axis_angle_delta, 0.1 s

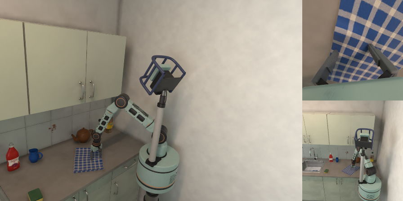R 477 271 925, 0 0 -100, 7 100 0, 79. Camera -643 1193 1982, 53 -79 -31, -79 -59 14

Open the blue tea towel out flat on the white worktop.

position: 0.1 1.1 -0.2; rotation: 0.00 0.00 -1.00 12.0; gripper: 8.0
